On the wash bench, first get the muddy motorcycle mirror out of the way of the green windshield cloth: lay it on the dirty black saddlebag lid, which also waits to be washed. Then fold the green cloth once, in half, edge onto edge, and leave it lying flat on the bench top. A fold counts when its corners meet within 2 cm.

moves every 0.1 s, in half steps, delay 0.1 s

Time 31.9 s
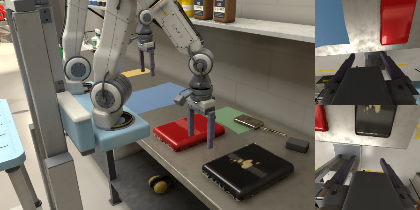C524 R529617443500600500552500415080e481498454 L485599570500600500552500415080e428497544

hold
R500504500 L500504500
R500518500e500518500 L500516500e500518500
R500536500e500536500 L500534500e500536500
R500552500e502550500 L500552500e500550500
R500562500e508554499 L500564500e507554503
R500558500e506554499 L500560500e504552501
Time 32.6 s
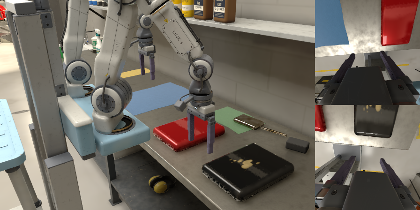C524 R529622443500600500552500415080e482503454 L485605570500600500552500415080e428502544

R500554500e502552500 L500556500e502552502
R500550500e500550500 L500550500e500550500
R500548500e500550500 L500548500e500550500
R500548500e498550500 L500546500e498550498
R500536500e488548502 L500536500e491548497
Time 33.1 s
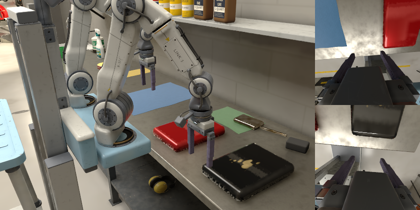C524 R529634443500600500552500415080e483514454 L485617570500600500552500415080e429513544

R500520500e488530502 L500520500
hold
hold
hold
hold
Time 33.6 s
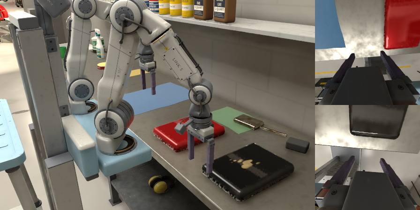C524 R529639443500600500552500415080e481520454 L485622570500600500552500415080e428519544

hold
R513502516502506500460
R528502534504512499500
R551502558506520497500
R568502575508528497500
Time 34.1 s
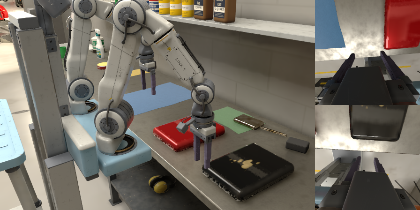C524 R532639447500600501549501413040e483521454 L485622570500600500552500415080e428519544

R579502591509532496500
R586502596511534496500
R587502600511536494500
R589502600511536494500
R587502600511536494500
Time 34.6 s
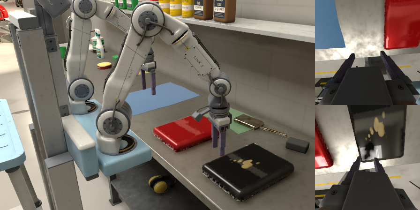C524 R550640466504600507526506403040e493524459 L485622570500600500552500415080e428519544

R589502600511536494500
R589502598511536494500
R589502598511536494500
R589502598511536496500
R589504598511534496500
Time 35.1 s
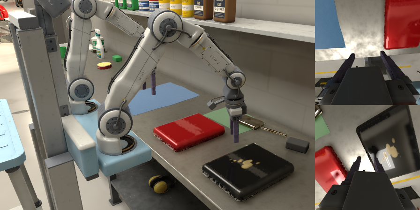C524 R569640488511599513499513401040e505531467 L485622570500600500552500415080e428519544

R589506598511532494500
R587506598509532494500
R587508598509532494500
R587514598509534496500
R586518596511534494500
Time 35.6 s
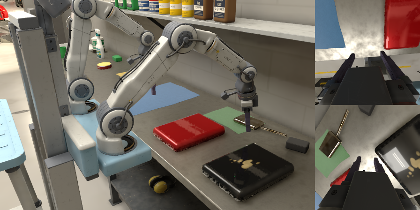C524 R586641508516597516477519405040e516542477 L485622570500600500552500415080e428519544

R586524596511536494500
R586528596511538494500
R584534595511538494500
R579538588511538494500
R573540580511536494500
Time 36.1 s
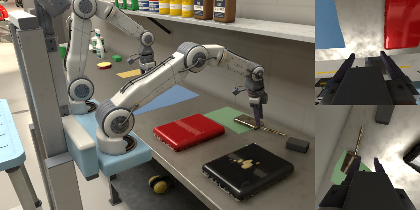C524 R607648531525595517450528418040e527561489 L485622570500600500552500415080e428519544

R558538565509530494500
R543530547507522495500
R525516528505514495500
hold
hold
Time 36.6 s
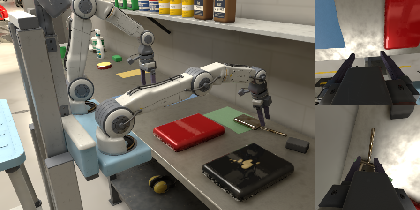C524 R617655543531594517437534430040e533586497 L485622570500600500552500415080e428519544

hold
hold
R501516506502500500485
R500532514504500497500
R495544517
R491544516
